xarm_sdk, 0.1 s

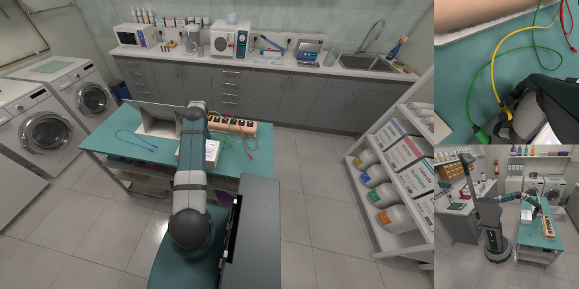R 253 -554 31, 52 36 -77, -81 -6 -58, 9, tips 18 30 107, 18 64 108, 6 43 72. Base. Head -76 49. Camera -41 97 818, 16 -64 -75, -97 -25 0
arm.set_servo_cartesian([253.2, -554.0, 31.5, -143.1, 15.2, -74.5])
arm.set_gripper_position(78)
arm.move_thumb(17.9, 29.7, 106.7)
arm.move_index(17.7, 63.7, 107.6)
arm.move_middle(6.2, 43.4, 71.6)
base.move(0.0, 0.0, 0.0)
head.move(-75.7, 48.8)

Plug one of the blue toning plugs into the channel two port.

arm.set_servo_cartesian([244.8, -561.5, 53.0, -143.1, 15.2, -75.8])
arm.move_thumb(18.1, 29.9, 106.6)
arm.move_index(17.5, 63.9, 107.6)
arm.move_middle(6.3, 43.3, 74.0)
